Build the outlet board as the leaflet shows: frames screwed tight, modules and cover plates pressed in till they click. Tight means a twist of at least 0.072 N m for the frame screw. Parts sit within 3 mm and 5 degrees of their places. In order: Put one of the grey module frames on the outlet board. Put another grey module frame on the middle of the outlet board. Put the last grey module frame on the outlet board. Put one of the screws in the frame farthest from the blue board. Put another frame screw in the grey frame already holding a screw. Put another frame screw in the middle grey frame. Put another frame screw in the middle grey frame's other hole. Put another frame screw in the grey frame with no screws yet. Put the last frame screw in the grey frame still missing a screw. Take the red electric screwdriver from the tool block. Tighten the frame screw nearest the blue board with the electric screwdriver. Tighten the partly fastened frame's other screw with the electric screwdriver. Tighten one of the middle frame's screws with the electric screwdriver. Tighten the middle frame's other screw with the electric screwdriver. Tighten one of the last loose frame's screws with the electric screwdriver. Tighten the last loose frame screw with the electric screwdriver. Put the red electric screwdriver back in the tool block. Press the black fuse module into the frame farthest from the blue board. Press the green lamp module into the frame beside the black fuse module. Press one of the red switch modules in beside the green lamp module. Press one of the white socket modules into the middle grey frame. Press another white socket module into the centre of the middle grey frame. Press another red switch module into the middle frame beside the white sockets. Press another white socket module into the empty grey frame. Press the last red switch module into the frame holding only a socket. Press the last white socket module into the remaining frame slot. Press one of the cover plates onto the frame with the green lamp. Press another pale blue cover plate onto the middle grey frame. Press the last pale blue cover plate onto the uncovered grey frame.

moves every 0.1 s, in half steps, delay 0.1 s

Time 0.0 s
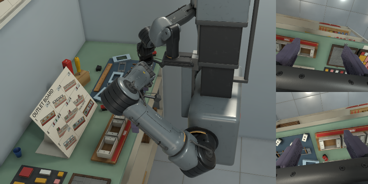C538 R490786637500600500475500403094e558688653 L479771548500600500475500403094e470674476

hold
R500496500 L500496500
R500484500e500484500 L500484500e500484500
R500468500e500466500 L500468500e500466500
R498454500e500458500 L500456502e500456500
R500448500e502454498 L500448500e502454496
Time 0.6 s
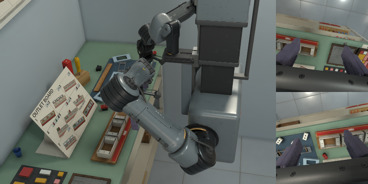C538 R490781637500600500475500403094e558684652 L479766548500600500475500403094e470670476

R500450500e502454498 L500450500e502456496
R500460500e500460500 L500458500e500460500
R500462500e500462500 L500462500e500462500
R500462500e500462500 L500462500e500462500
R500462500e500462500 L500464500e500462500
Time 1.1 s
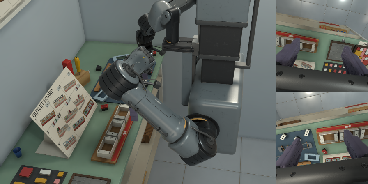C538 R490768637500600500475500403094e559673652 L479753548500600500475500403094e470658476

R500464500e500462500 L500464500e500462500
R500472500e496466502 L500472500e496466504
Re496478504 L500486500e495478506
R500498500
hold
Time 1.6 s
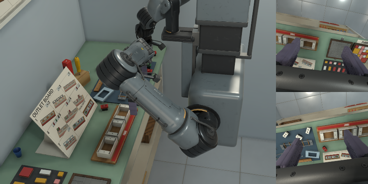C538 R490761637500600500475500403094e558663653 L478747548500600500475500403094e470649476

hold
hold
L486500483499496506500
L468500461499492512500
L452500441498490518500
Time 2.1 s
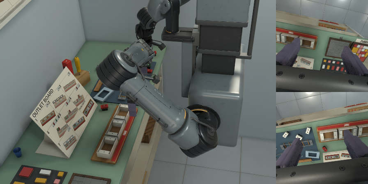C538 R490761637500600500475500403094e558663653 L476747545497600500477499403094e470649475

L439500426498488522500
L434498417498486524500
L432496415497484526500
L432496417497484526500e515486449
L434498419497486526500
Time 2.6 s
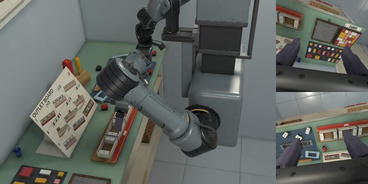C538 R490761637500600500475500403094e558663653 L459746524476597496491494401094e471646460

L434498419495486526500
L434498417495484526500
L434496415497484526500
L436496415497484526500e508504457
L434496415497484528500e508504461
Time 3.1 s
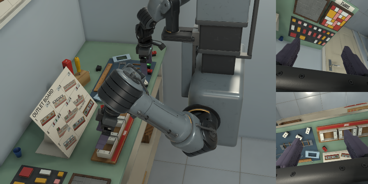C538 R490761637500600500475500403094e558663653 L442746503456589489505491401094e473646447

L434496413497486528500e504510458
L436496413497486526500e502514458
L438494416497484526500
L436494415495484526500
L434494415495484526500
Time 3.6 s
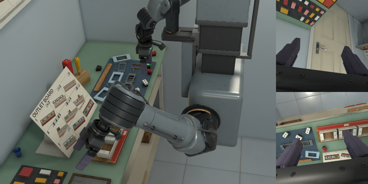C538 R490761637500600500475500403094e558663653 L423745476436574479524492403094e475649434

L434494415497484528500
L438494418497484528500
L440494420497486526500e492540455
L443496426498488524500e489554447
R500500500 L456496439498490518500e494546455
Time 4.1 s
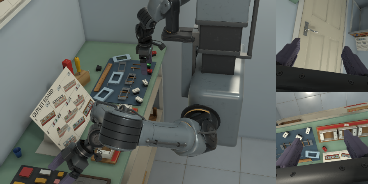C538 R490761637500600500475500403094e558663653 L405743453424556467538497408094e473658422

L470496459499492512500e497530474
L484496480e497516490
hold
L500500500500500502500
hold
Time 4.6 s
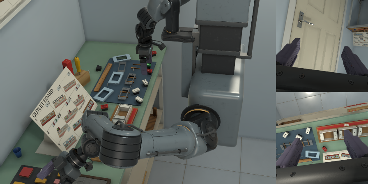C538 R490761637500600500475500403094e558663653 L400743446422550463543500410094e473665415

hold
hold
B499496504
B498489511
B496480519
B495472526
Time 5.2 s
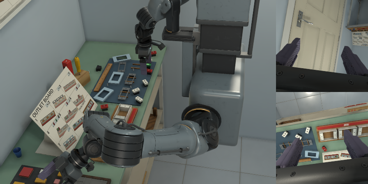C538 R489761637500600500476500403094e557663655 L402743445422550462544500410094e475665416

B494465532
B493459539
B492453545
B492447550
B492443555
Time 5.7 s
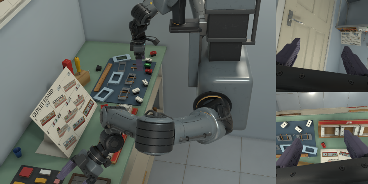C538 R482761647500600500490500401094e546663673 L421743445428550452556500417094e498665425

B491439559
B490435562
B490433563
B491432564
B491432565
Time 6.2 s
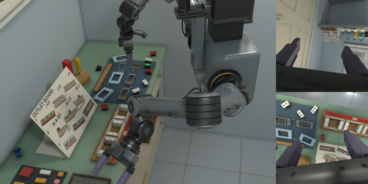C538 R466761661500600500513500401094e523663700 L454743450441550437573500432094e532665448

B491433565
B490434563
B491437560
B491441557
B492445553
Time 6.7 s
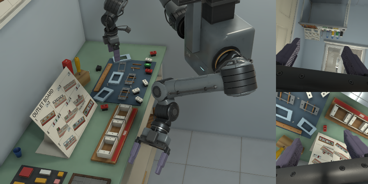C538 R446761671500600500537500407094e491663723 L486743463458550424588500452094e562665481

B492450547
B493456542
B494462536
B494469530
B495477523
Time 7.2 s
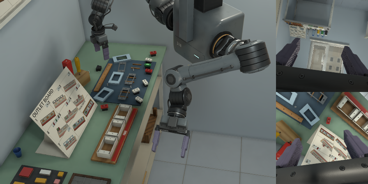C538 R431761674500600500552500414094e465663734 L505743476472550418594500467094e578665508

B497485515
B499492507
hold
hold
hold
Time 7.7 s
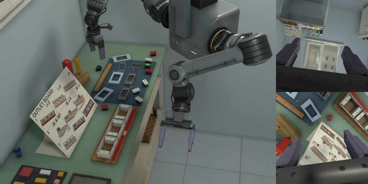C538 R426761675500600500557500418094e458663736 L511743482477550416596500473094e582665517

hold
hold
hold
R500502504
R497504512
R494506518500502502500
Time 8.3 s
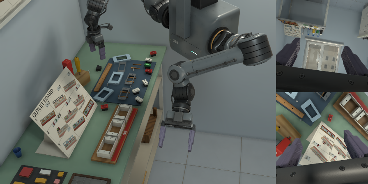C538 R426761676500600500557500418094e458664737 L512743482477550416596500473094e582665517

R494508523e510504517
R493510529500502504500e514504519
R492514535500504504500e516512526
R494518540498502504500e517518530
R496522542498502504500e519520532
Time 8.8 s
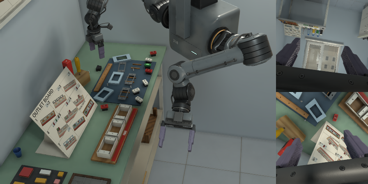C538 R424764682498600499555501416094e461666742 L512743482477550417596500473094e582665517

R498528542
R502534542500500502500
R506538541498500502500e519534536
R512542539498498502500e518542538
R515548534498496500500e515544534
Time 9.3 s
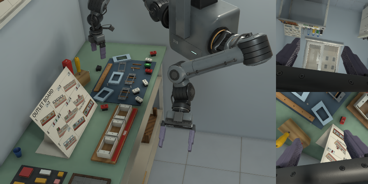C538 R424772694496600497554500416094e466673752 L511743482477550417596500473094e582665517

R520552526498494500500e511546527
R524556518498492498500e509550527
R527556511498490498500e506550523
R530558505498488498500e502554518
R532558497498484498500e499554514
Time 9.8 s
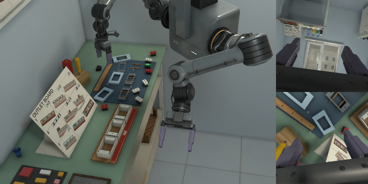C538 R430789701497600494561497421094e469687760 L512743482477550417596500473094e582665517

R535558489498482498500e495554510
R536556483498480498500e491550505
R534552481500478498500e488546501
R534548479500478498500e484546494
R532542477500476500500e484542494
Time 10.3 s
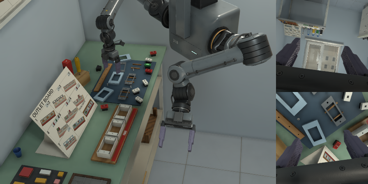C538 R440804697501600493575494434094e467701762 L512743482477550416596500473094e582665517

R530536479502476500500e481534490
R528534481502476500500e481530488 Le500498500
R526530482502476500500e481526484
R522524484504476502500e479520484
R519522488504478502500e479518486
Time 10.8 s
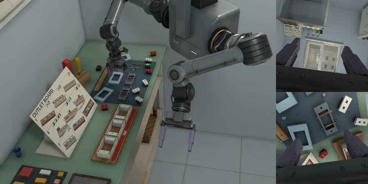C538 R448814691502600495588496453094e462710759 L512743482477550416596500473094e582665517

R517518490504480500500
R513514493504482500500
R509512495502484502500
R508510497502486502500
R506508499504490502500e489504493
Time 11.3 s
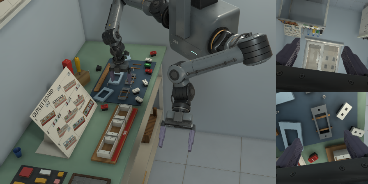C538 R452819689501600498595498470094e458714755 L512743482477550416596500473094e582665517

R504504498502492500500e491502493
R500502498e492500495
R500502500500498500500e496500498
R500500500e496498500
hold
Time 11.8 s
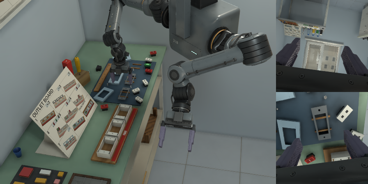C538 R453820689501600500597499475094e456715754 L512743482477550416596500473094e582665517

hold
R502498500500500500466
R500482500
R498472502
R500506504
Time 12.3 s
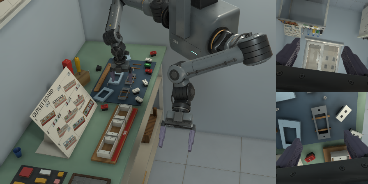C538 R453817689500600500597500475094e457714754 L512743482477550416596500473094e582665517

R501550506
R504570502
R502568500
R502552500
R502534500
